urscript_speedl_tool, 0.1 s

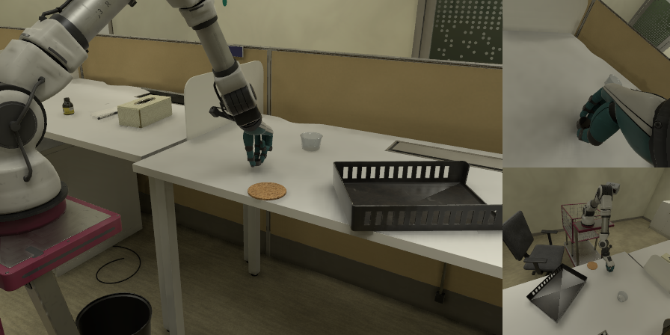R 10 471 1215, 1 100 1, 48 -1 88, 20, tips 15 28 124, 24 63 125, 7 64 125, -9 40 61. Camera 504, 0 38 93, 100 1 0

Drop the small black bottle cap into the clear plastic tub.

speedl(in_tool([-0.005, 0.013, -0.064, 0.00, 0.00, 0.00]), a=5)
rq_move(240)
set_thumb([0.000, 0.000, 0.000])
set_index([0.000, 0.000, 0.000])
set_middle([0.000, 0.000, 0.000])
set_ring([0.000, 0.000, 0.000])
